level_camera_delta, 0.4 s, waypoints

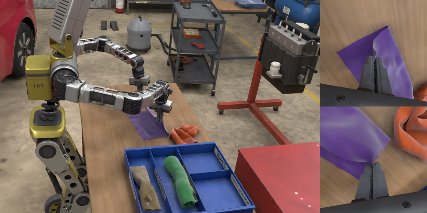R 75 1015 1672, 4 99 14, 95 1 -32, 2. L -35 1012 1924, 16 99 -5, 95 -17 -26, 2. Base. Camera 1130, 4 49 87, 100 -7 0

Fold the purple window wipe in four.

R479513490500501500503 L478514491497505492499 B500500500
